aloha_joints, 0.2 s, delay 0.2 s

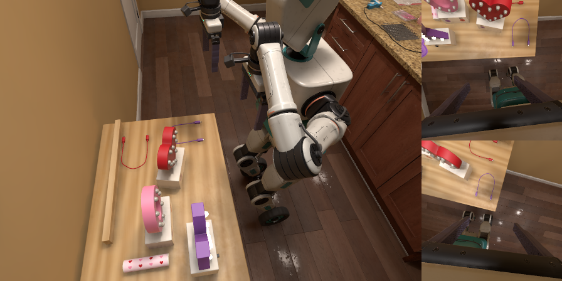R joints 117 39 -71 107 124 -115 80, 335 -162 355, 0 0 -100, 0 -100 0, 128. L joints 116 35 -64 117 -50 113 -85, 274 134 348, 0 0 -100, 0 -100 0, 128. Torso joints 330. Base. Camera 539 633 927, -15 -57 -80, -97 25 1
[2.022, 0.616, -1.121, 2.039, -0.865, 1.971, -1.480, 1.00, 2.048, 0.682, -1.248, 1.874, 2.165, -2.010, 1.392, 1.00, 0.330, 0.000, 0.000, 0.000]

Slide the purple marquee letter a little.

[2.021, 0.616, -1.121, 2.038, -0.865, 1.971, -1.481, 1.00, 2.048, 0.682, -1.248, 1.873, 2.164, -2.010, 1.391, 1.00, 0.330, 0.016, 0.000, 0.000]
